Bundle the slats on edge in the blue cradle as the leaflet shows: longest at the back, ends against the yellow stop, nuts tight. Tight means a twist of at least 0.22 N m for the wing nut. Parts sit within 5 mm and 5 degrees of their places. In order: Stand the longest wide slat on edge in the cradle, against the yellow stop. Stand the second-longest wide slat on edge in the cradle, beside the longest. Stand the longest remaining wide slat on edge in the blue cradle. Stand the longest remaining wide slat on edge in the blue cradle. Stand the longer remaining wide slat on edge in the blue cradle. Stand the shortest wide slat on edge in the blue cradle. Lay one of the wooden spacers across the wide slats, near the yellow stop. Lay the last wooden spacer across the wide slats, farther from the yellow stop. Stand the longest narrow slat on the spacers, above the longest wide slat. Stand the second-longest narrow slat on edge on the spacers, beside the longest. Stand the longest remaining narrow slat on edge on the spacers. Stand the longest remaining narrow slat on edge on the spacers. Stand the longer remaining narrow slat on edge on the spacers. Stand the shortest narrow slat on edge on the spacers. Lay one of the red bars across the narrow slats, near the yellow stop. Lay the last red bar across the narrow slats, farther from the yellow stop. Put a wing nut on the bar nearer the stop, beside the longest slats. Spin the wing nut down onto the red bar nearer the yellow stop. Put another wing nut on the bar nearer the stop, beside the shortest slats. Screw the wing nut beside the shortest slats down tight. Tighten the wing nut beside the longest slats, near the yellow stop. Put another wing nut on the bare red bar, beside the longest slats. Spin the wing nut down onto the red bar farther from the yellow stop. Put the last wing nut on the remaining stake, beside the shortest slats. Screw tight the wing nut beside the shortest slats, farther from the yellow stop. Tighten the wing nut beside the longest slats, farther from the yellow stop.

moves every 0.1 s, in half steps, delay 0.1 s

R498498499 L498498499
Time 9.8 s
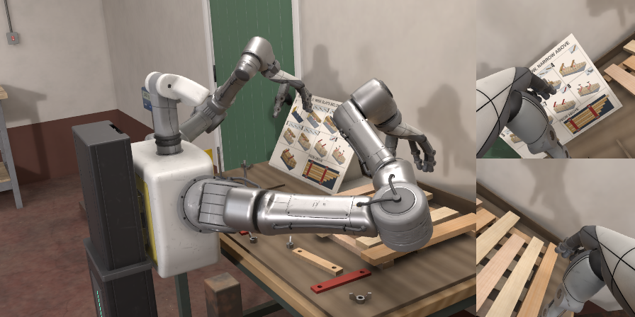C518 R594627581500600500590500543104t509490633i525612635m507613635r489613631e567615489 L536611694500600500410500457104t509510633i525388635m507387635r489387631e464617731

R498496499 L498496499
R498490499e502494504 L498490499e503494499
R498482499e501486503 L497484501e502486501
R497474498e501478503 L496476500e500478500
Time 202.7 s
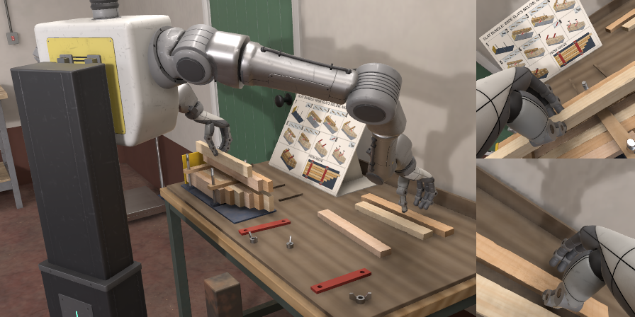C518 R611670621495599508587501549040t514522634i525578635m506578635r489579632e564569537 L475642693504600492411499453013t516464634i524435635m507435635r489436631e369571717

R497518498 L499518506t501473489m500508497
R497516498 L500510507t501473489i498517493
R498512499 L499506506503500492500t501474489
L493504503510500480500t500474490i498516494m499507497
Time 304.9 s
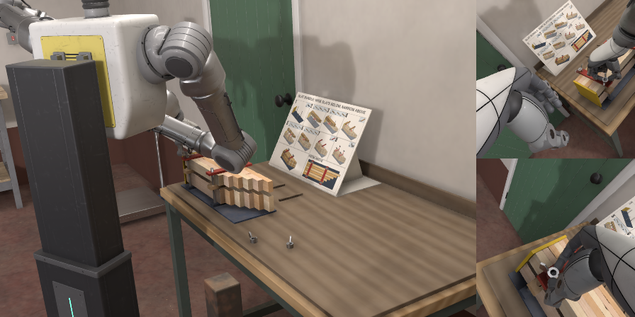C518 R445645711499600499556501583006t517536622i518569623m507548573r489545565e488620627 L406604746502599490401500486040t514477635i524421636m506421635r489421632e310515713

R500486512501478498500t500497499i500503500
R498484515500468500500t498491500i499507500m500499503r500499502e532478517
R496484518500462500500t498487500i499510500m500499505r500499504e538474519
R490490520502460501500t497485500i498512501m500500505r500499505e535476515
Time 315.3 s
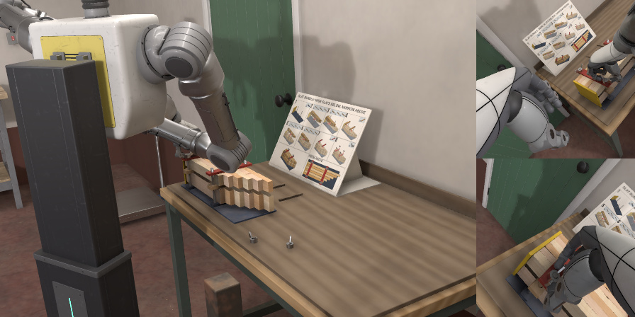C518 R445647712500600501572500569012t516531622i518571624m507547580r489543571e484620629 L406604746502600490401500486040t514477635i524421636m506421635r489421632e310515713

Ri500498500e496494510
R499498497500502500500t500502500
hold
R499498497500516500500e492490516
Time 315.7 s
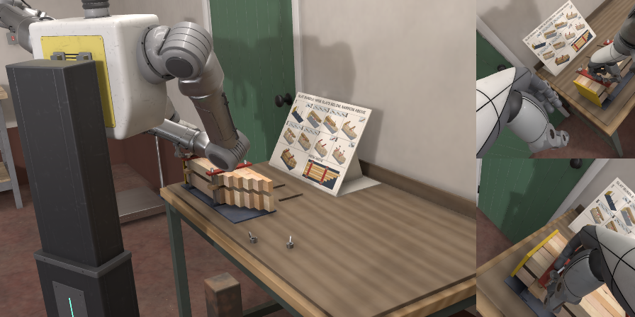C518 R445647712500600501574500567012t516531623i518571624m507547580r489543571e483619630 L406604746502600490401500486040t514477635i524421636m506421635r489421632e310515713

R498498499500540500500i500498499
R498498499500546500500
Rt501503499i500498499
R499498497
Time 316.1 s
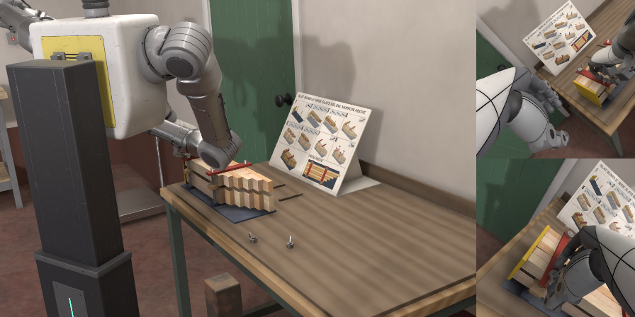C518 R445647711500600500587500549012t516531623i518571624m507547580r489543571e477619632 L406604746502600490401500486040t514477635i524421636m506421635r489421632e310515713

R499498497501502498500i500497500
hold
R499498497500502500500t501503499
R498498499500494500500t500499499i499501499e512492507
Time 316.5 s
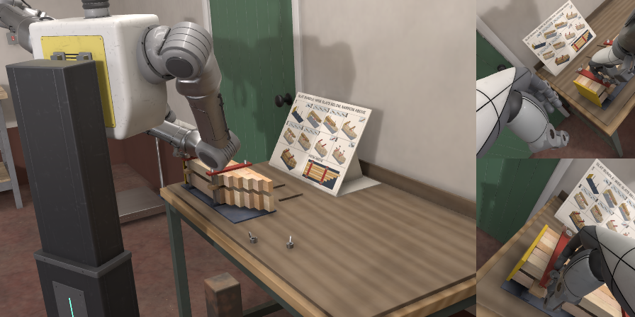C518 R445647711500600501588499548011t516531622i518570624m507547580r489543571e477619632 L406604746502600490401500486040t514477635i524421636m506421635r489421632e310515713

R498496499500482500500t499495499i498505499e538484512
R501494498500474500500t498490499i497510498e549482512
R504494498500472500500t498486500i498513500
R504482498499478502500t498487505i499512505
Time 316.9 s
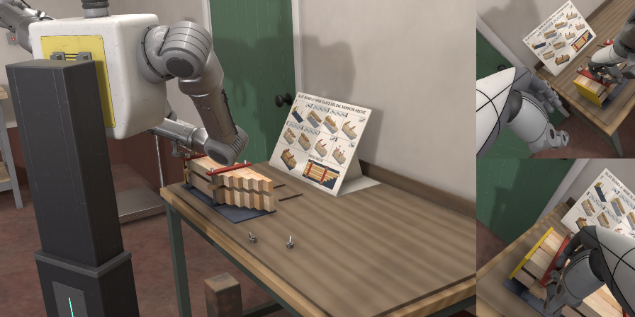C518 R445647712501600501579499562025t515522622i517580623m507547581r489543571e485616634 L406604746502599490401500486040t514477635i524421636m506421635r489421632e310515713

R504462498499484502500t498491506i500510507
R511458502500476500500
R520476510500454500500t499497503e569474503
R531494515500434500500t500499501i500500501
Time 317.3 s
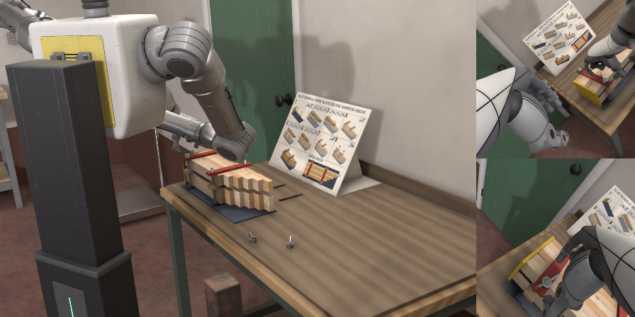C518 R447641713501600500564499577039t513513628i517590630m507547581r489543571e493613634 L405604746502599490401500486040t514477635i524421636m506421635r489421632e310515713

R535498515500424500500t500500501
R534498514499420502500t500500501
R532496513499418502500e592460477
R529496513501418503500t500499500e587452481
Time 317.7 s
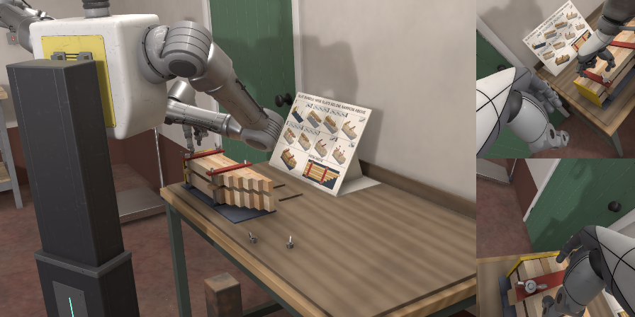C518 R454641716502600499513500599039t513513629i516590631m507547581r489543571e513605631 L406604746502600490401500486040t514477635i524421636m506421635r489421632e310515713

R529498513501418503500e582438490
R529498513501418503500e577424501
R532498513501418503500
R532498513501418503500
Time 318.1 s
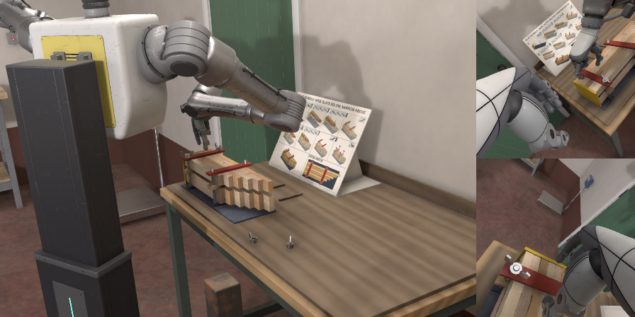C518 R459641720502600500455501590040t513512629i516590631m507547581r489543571e529591631 L406604746502600490401500486040t514477635i524421636m506421635r489421632e310515713

R531496515498418503500
R533496516498420503500e514402549
R534494517499420502500e492426551
R533494516499422502500e471460550
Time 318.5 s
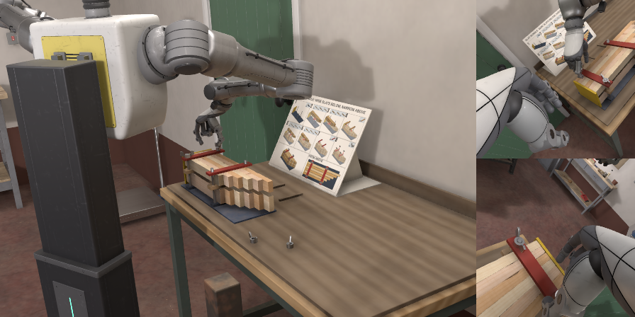C518 R466641723502600500413501550040t513512629i516590631m507547581r489543571e533572639 L406604746502600490401500486040t514477635i524421636m506421635r489421632e310515713

R528494515499428502500e455486550
R523494512498440503500e451498545
R517496506499458502500e460500534
R511498502499476502500e473498525
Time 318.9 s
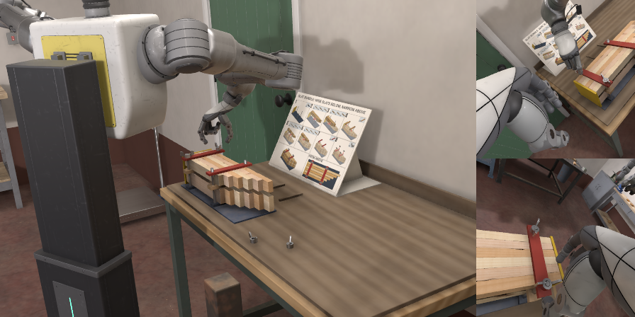C518 R471640726500600501400500509040t513512629i516590631m507547581r489543571e526570647 L406604746502599490401500486040t514477635i524421636m506421635r489421632e310515713

hold
hold
hold
hold
hold
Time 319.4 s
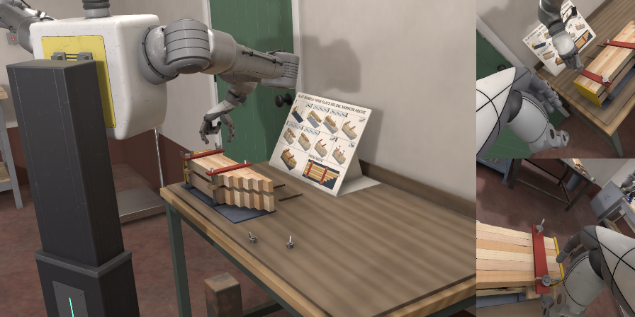C518 R471641727500600500400500505040t513512629i516590631m507547581r489543571e525569648 L406604746502600490401500486040t514477635i524421636m506421635r489421632e309515713

R500506496t501502498i500498498
R500514496499500497500t502505495i500495495
R500520496t502508493i500492493
R501518498t502510495i500491495
R502516497t502509498i501490498
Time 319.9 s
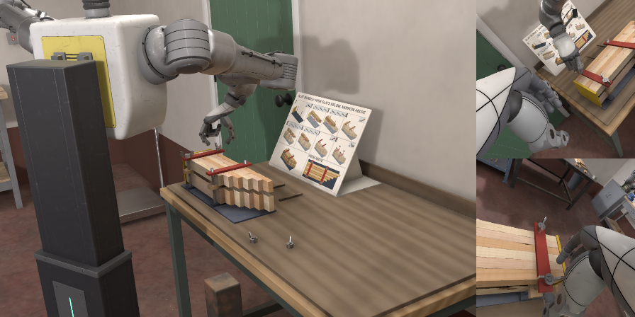C518 R471644727501600500400501505030t514519623i517583625m507547581r489543571e523571649 L406604746502600490401500486040t514477635i524421636m506421635r489421632e309515713

R500512496i501490500
R500510496i501495500
R502506497500502500500t501503500i501495500
R502504497500516500500t501504500
